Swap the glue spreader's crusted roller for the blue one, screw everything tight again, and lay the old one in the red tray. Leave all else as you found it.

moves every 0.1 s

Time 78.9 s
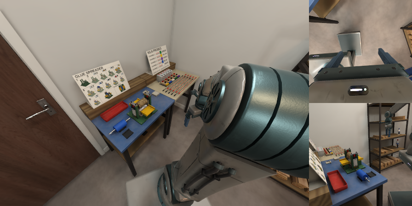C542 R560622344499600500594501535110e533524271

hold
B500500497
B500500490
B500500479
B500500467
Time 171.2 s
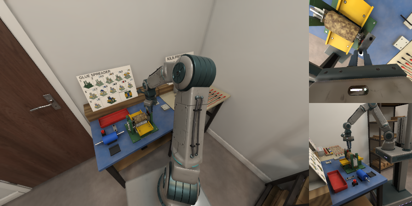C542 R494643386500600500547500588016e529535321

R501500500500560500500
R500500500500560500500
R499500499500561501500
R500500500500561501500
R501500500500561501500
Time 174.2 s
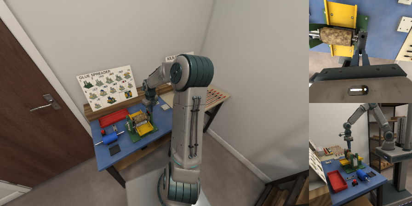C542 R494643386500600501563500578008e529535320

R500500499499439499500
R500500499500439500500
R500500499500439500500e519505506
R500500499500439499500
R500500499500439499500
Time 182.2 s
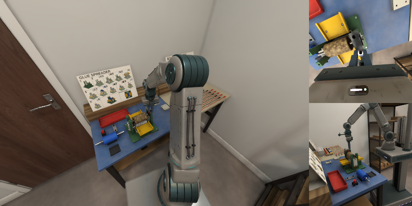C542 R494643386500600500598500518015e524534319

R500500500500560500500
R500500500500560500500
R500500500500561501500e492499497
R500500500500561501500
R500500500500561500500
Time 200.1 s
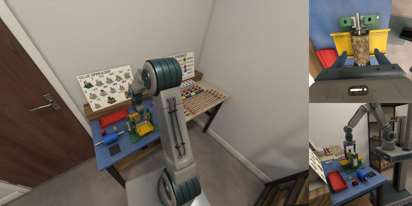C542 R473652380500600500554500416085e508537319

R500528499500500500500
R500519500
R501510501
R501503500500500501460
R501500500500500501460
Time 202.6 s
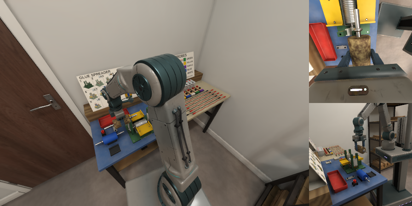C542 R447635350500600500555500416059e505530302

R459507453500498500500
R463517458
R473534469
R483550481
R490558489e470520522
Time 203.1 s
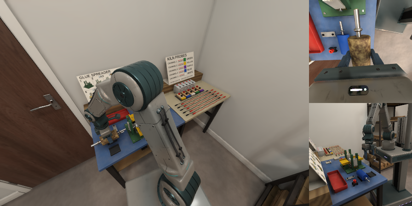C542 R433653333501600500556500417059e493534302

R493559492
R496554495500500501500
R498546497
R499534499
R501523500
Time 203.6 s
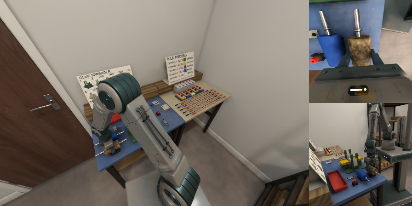C542 R431677331500600500556500417059e478546311

R501515501
R501510500
R500505500
hold
hold
R500498500
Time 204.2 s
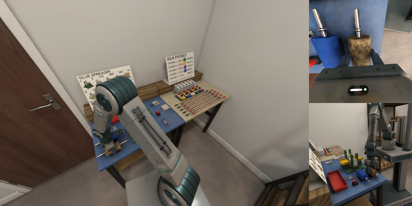C542 R431681331500600501556500417059e475548312

hold
hold
hold
R500500500500500500514
R500500500500500500513
hold
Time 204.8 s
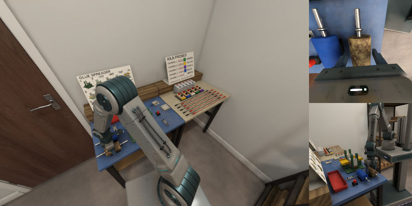C542 R430681331500600501556500417072e475548313

hold
R501495500
R501483500
R500469502
R497458506
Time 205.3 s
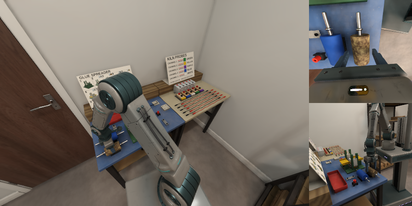C542 R430672331500600500556500417072e479545311

R491459516
R480475534500502500500
R474491545500503500505
R477500540
R485500526500501500500
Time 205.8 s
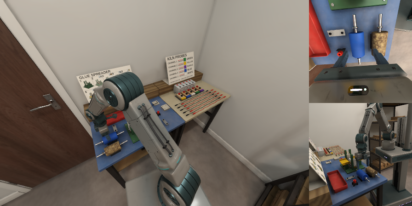C542 R420663348500600500554500416077e480546315

R494500511500501500500
hold
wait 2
R500500500
hold
hold
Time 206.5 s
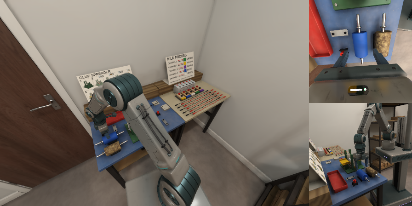C542 R419663350500600500553500415077e478548316

R501513501e498506507
R503526502
R503536502500499500500
R501538501
R500531500
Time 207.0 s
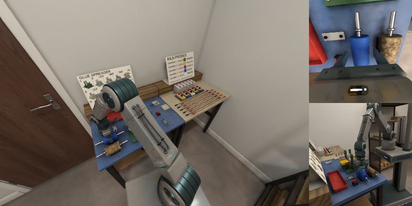C542 R420679351500600500554500416077e474555321

R500520500
R500509500
hold
hold
R501499500500500500460
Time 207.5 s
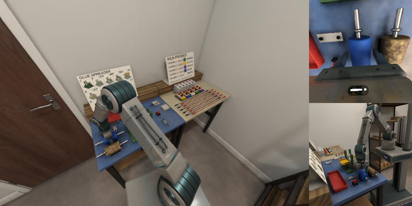C542 R420682351500600500554500416075e472558322

R501499500500500500460
R500500500500500500460
R500500500500500500490
R500500500500500500490
R500500500500500500490
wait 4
R500488500
R501474501
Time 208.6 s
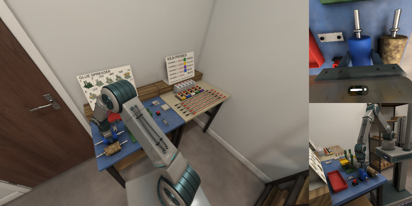C542 R420679350500600500554500416059e473557322

R502456501
R503443501
R505436502e527472486
R507435503
R512438507
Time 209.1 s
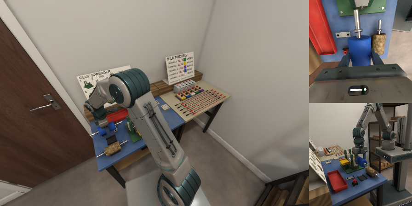C542 R423650352500600500554500416059e485543315

R518443510
R533459518
R547477525
R554491529
R555496530
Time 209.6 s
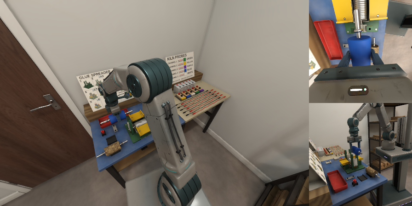C542 R443635364499600500554500416059e499535310

R555498529500501499500
R556499529
R552499527
R545500524
R531503517
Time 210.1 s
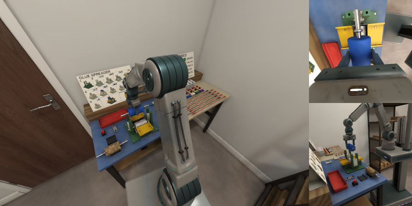C542 R470636378500600500553500415059e509533312

R518506510
R508505504
hold
hold
R499498499
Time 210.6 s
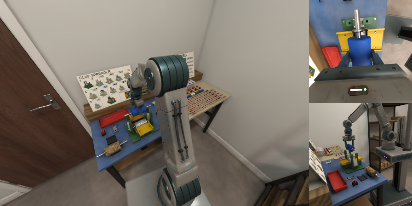C542 R473638380500600500553500415059e510534314

hold
hold
hold
R500508500
R501519500
R501527500
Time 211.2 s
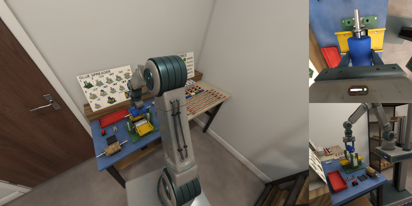C542 R473642380500600500553500415059e509535316

R501530499e498509516
R500528499
R501525500
R500518500
R500512500
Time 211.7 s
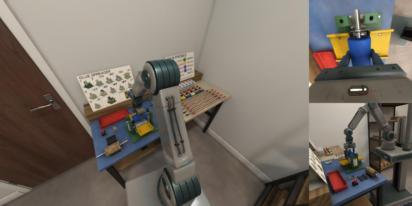C542 R473656380500600500553500415059e507539323

R500508500
R500507499
hold
R500500500500500500500
hold
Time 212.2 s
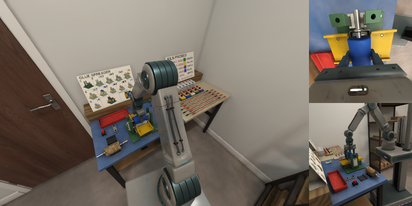C542 R473660380500600500553500415059e506540325

hold
R500501500500500500516
hold
hold
hold
R501493499
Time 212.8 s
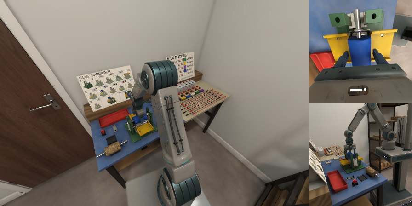C542 R473660380500600500554500416075e506541325

R501481500
R500465500
R498452499500498500500
R484454496500490500500
R463468492500477500500
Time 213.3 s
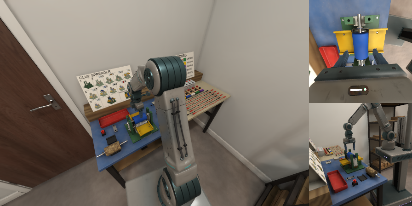C542 R470642379500600500558500419075e509535316

R445484489500467499500
R437495487500462499500
R436503486500461500470
R436509487500462500500
R440519488500464500500
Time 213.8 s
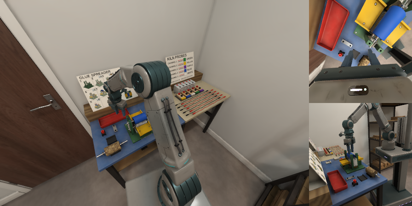C542 R439639372500600500596500473045e498540321

R445532488500467500500e471528523
R451542489500470501500
R454546491500472501500
R455546491500473501500
R456545491500473500500
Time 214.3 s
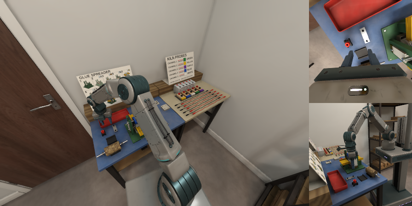C542 R412660366500600500596500529045e481558332

R463539492501477500500
R473529494501484501500
R484516497500491501500
R494506500500496501500
R499501500
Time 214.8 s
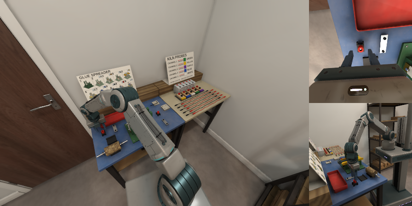C542 R400673363500600500585500553045e471571335

hold
hold
hold
R500509501
R500518501
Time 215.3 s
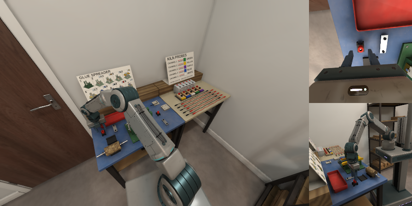C542 R400674363499600500585501553045e471571335

R500523500
R500521500
R501516500
R500512500
R500506500
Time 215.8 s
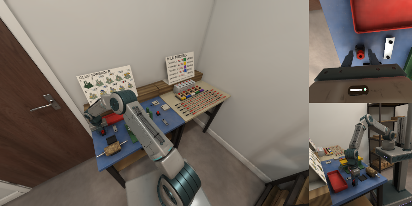C542 R400684363499600500585501553045e468576336

hold
hold
R500500500500500500460
R500500500500500500460
R500500500500500500460
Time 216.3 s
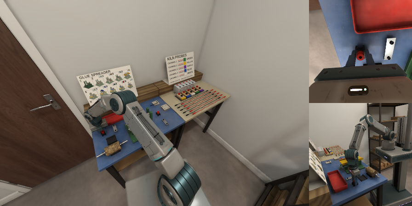C542 R400685363499600500585501553027e468576336

hold
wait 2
R501488500
R503476500
R513463501
R524457502e527467497
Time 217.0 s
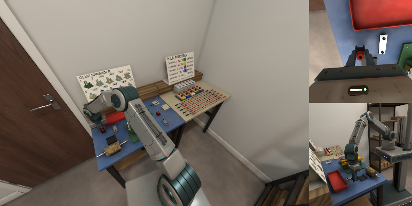C542 R403673364499600500585501553027e472570335

R534454503e534462496
R540455503500500499500e537462492
R542455503
R542455503
R542456504
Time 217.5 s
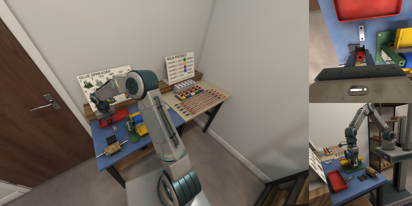C542 R424649366499600501585500553027e491550330

R543458504
R548465504
R553475504
R550488504
R543498504
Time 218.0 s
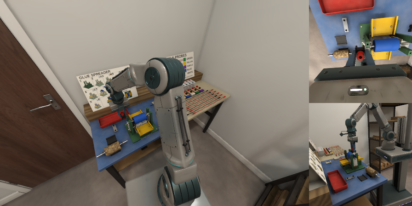C542 R449636368499600500585501553027e509536320

R528507503
R514511502
R505509500
hold
hold
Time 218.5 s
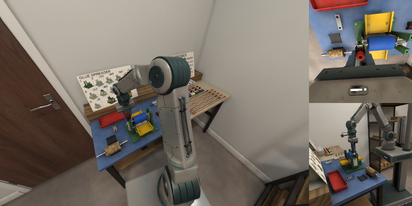C542 R455639369500600500585500553027e513535319

hold
R499504501
R499508501
R500509500
R500506499
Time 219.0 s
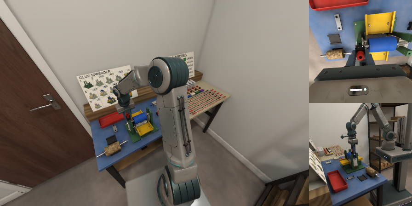C542 R455642369500600500585500553027e512536320

R500503500
hold
hold
hold
R500509500
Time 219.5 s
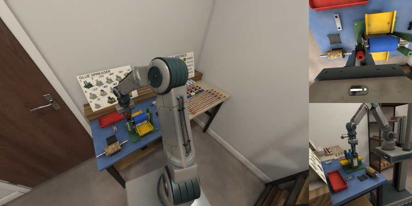C542 R455643369500600500585500553027e512537321

R500517500
R500521500
R500519500
R500515500
R500511500
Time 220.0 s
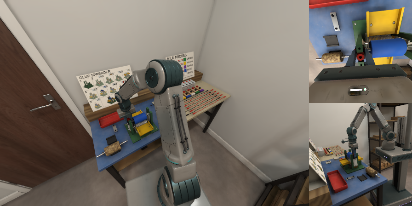C542 R455653369500600500585500553027e510539325

R500505501
hold
hold
R500500500
hold
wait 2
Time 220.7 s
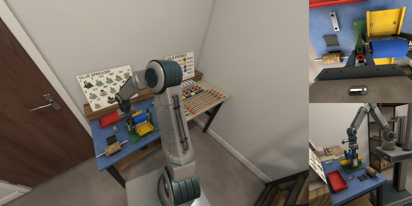C542 R455653369500600500585500553027e509540325

R500500500500500500514
R500500500500500500509
hold
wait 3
R500496500
R501485501
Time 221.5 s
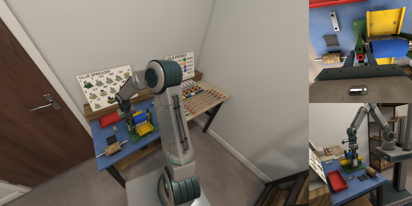C542 R455653369500600500585500553036e509540325

R498472501
R491461502
R477464504
R457482508
R446505511
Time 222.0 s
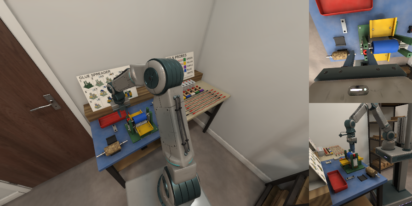C541 R445638371499600500585500553036e507539323

R449528511
R459544508500500500511
R470554506
R476559505
R480559504
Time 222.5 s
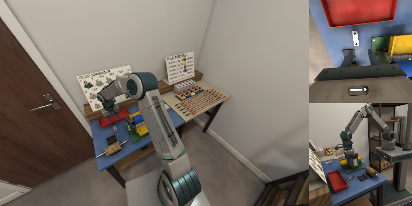C542 R425660375500600500585500553047e489556335

R483552503e479533518
R487539503
R492525502
R497511500
hold
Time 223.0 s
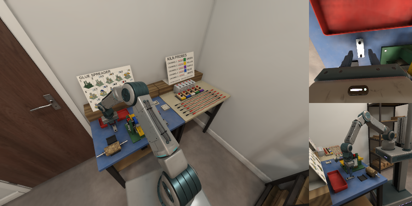C542 R419678376500600500585500553047e482568341

hold
hold
hold
R500511500
R500521500
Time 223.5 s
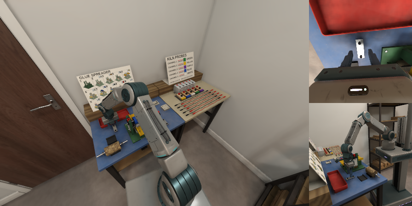C542 R419681376500600500585500553047e481568341

R500522500
R500516500
hold
R500503500
hold
